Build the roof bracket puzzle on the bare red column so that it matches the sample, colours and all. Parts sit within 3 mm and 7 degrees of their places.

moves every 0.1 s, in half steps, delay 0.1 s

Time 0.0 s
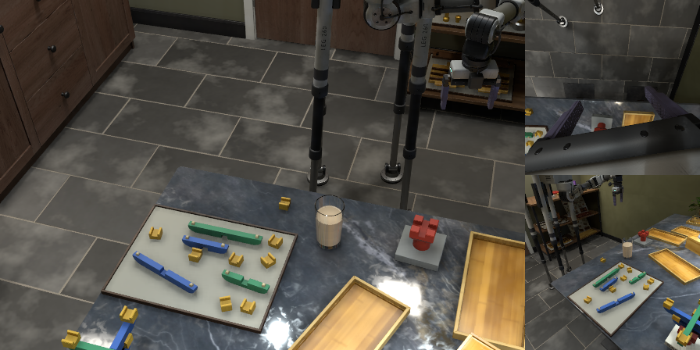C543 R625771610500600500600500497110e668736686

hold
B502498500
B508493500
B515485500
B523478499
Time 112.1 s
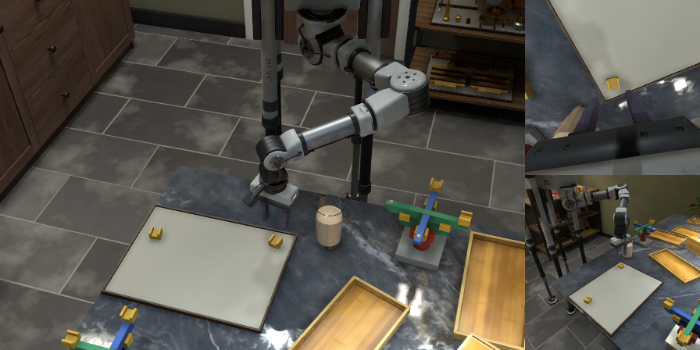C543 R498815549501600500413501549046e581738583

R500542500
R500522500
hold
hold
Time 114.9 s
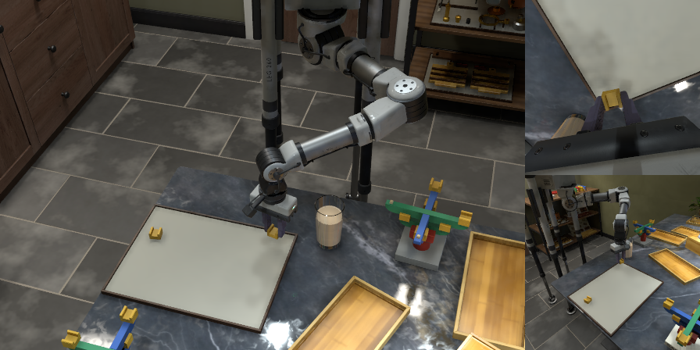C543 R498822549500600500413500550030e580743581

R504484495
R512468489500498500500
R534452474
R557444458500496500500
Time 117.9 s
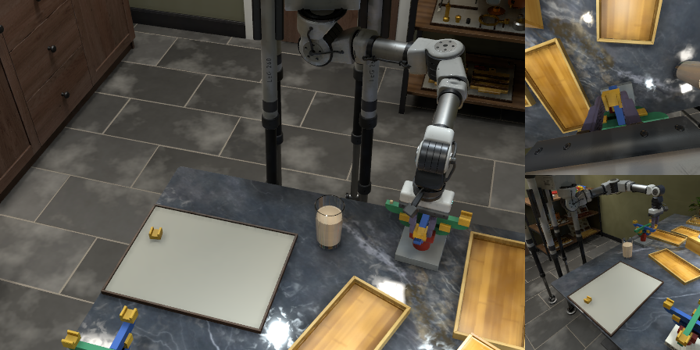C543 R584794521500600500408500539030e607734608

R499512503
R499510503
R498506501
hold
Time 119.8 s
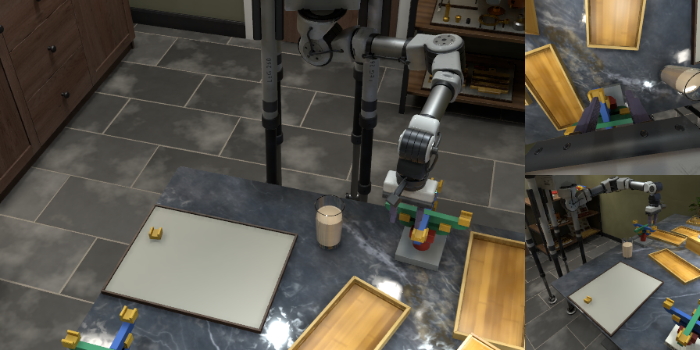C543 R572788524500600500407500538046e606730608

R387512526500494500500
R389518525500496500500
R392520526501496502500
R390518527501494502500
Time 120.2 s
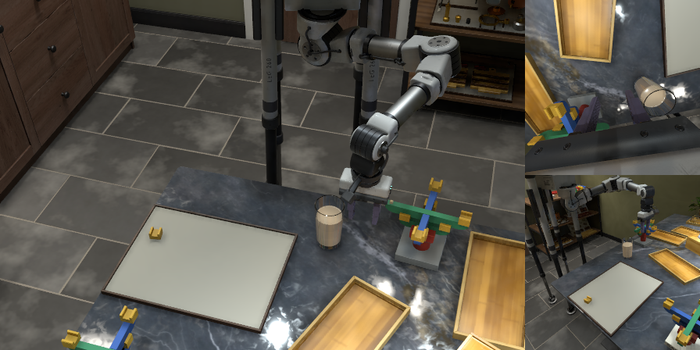C543 R548791530501600499406501534046e602728604

R391518529
R390518527500496500500
R391518524500494500500
R391516524500494500500
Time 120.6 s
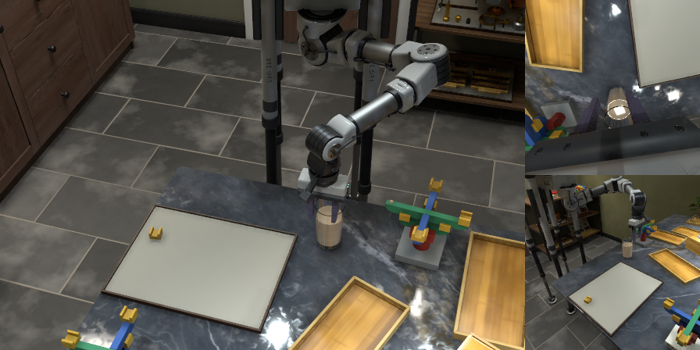C543 R524795535500600500405500530046e594728595

R389514525501496502500
R387516526501496502500e437512451
R387518524500494500500
R387518524500494500500
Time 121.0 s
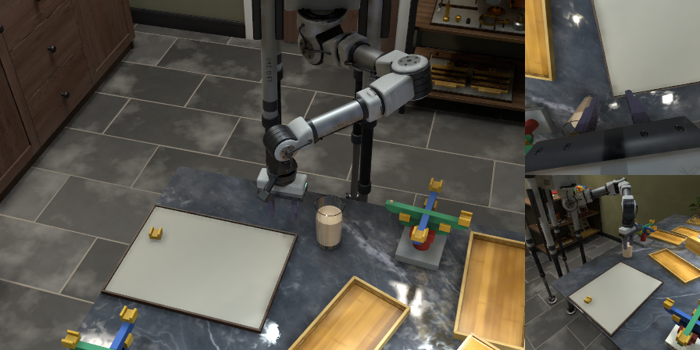C543 R497798541500600500403500526046e577729582

R387516526500496500500
R388516528500496500500
R386520527498494501500
R387522524499494503500
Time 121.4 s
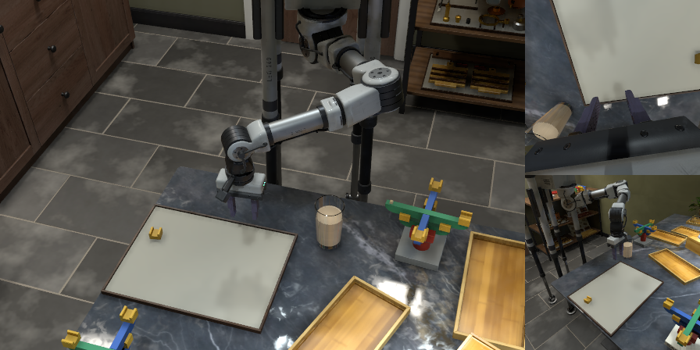C543 R476802546501600500403501523046e563730575

R388516523501496502500
R392516526500496500500
R394518529498494501500
R395518531498494501500
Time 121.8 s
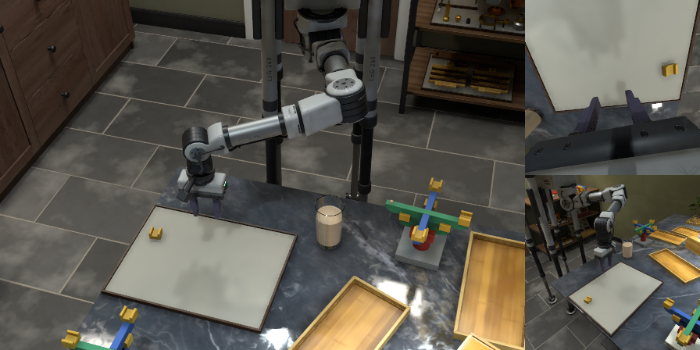C543 R452806551501600500402501519046e542733570

R392518530500496500500
R393526528500496500500
R398536525499496503500
R415542519499496503500
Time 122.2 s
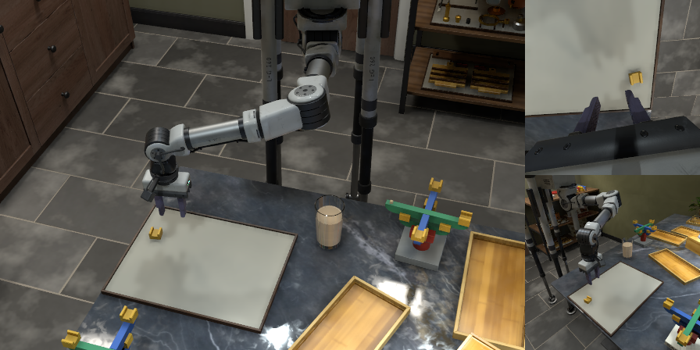C543 R430811557501600500401501515046e520737570

R437550512
R462548506
R483536502
R496520500
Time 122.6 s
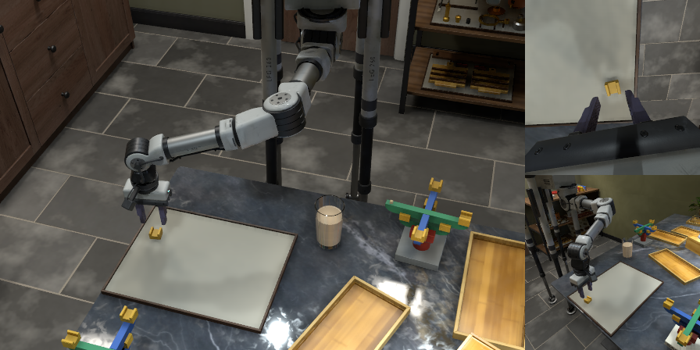C543 R418821559500600500401500514046e505745573

hold
hold
hold
R502510499500502500500
R502524499500506500500
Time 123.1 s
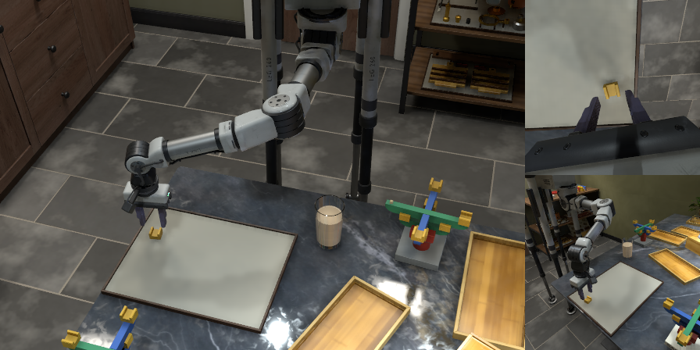C543 R417822559500600500401500514046e505746573

R502534499
R500536500500502500461
R498532501
R498522501
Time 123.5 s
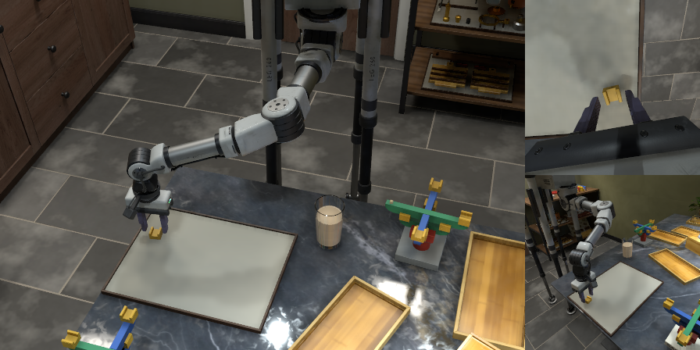C543 R418829559500600500401500517046e505749573

R500510500
hold
R500502500500500500490
R500502500500500500490
R500498500500500500490
R500488500
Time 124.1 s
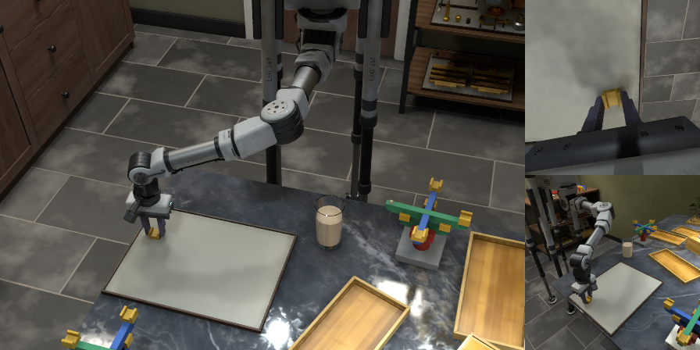C543 R418831559500600500401500517030e504750573

R500472500
R500456500
R500456500
R500470500
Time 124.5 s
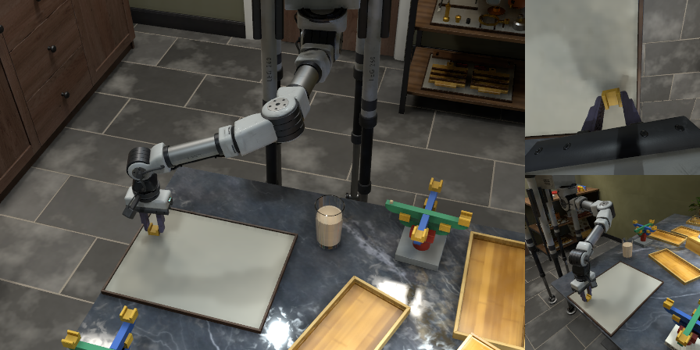C543 R418826559500600500401500517030e505747573

R500486500
R500496500
hold
hold
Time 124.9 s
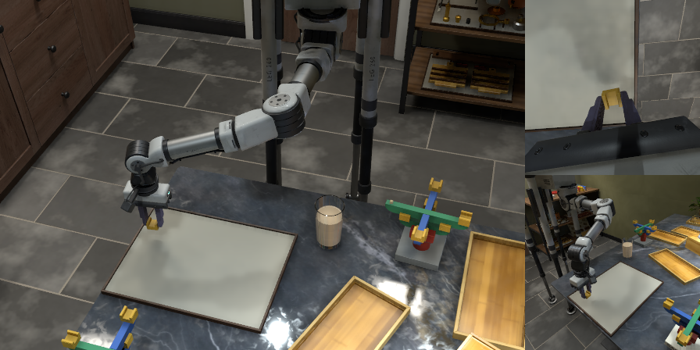C543 R418822559500600500401500517030e505745573

R506488504500496500500
R517472507500490500500
R542458517500484500500
R570454527500478500500
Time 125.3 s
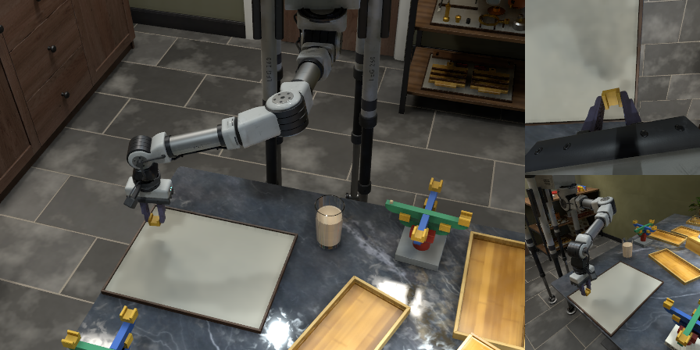C543 R420818561500600500401500512030e507743572

R589458533500476500500e591466485
R597466536502476499500
R600474539502474499500
R600476539501474497500
